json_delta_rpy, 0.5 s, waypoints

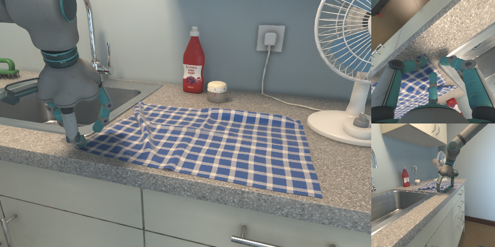R 502 70 937, 32 12 -94, 85 40 34, 40, tips 0 -28 178, 26 15 179, -27 16 179. Camera 11 -316 1202, 88 26 -39, 29 -96 1

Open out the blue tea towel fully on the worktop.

{"arm": {"position": {"x": -21.7, "y": 2.3, "z": 9.8}, "rotation": {"roll": 0.1, "pitch": 0.1, "yaw": 0.0}, "grip": 0.24, "thumb": {"thumb_x": 0.0, "thumb_y": -4.8, "thumb_z": 2.3}, "index": {"index_x": 0.2, "index_y": 0.2, "index_z": 0.1}, "middle": {"middle_x": 0.3, "middle_y": -0.6, "middle_z": -0.4}}}
